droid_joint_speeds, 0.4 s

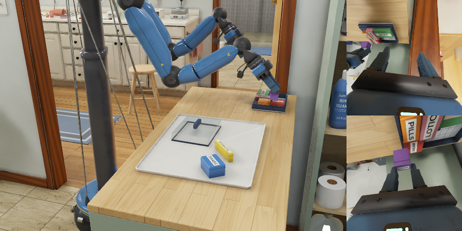R joints 10 20 101 -8 -80 11, 662 -345 111, 62 -25 -75, 37 93 0, 34. L joints -22 26 109 9 -95 -10, 605 -39 187, 51 -39 -77, 60 80 0, 70. Torso joints 668. Base. Camera 154 -1770 611, 5 92 -39, 100 -6 -2

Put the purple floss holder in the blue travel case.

[-0.34, 0.17, -0.30, -0.25, 0.06, 0.35, 0.82, 0.00, 0.00, 0.00, 0.00, 0.00, 0.00, 0.26, 0.000, 0.000, 0.000, 0.000]
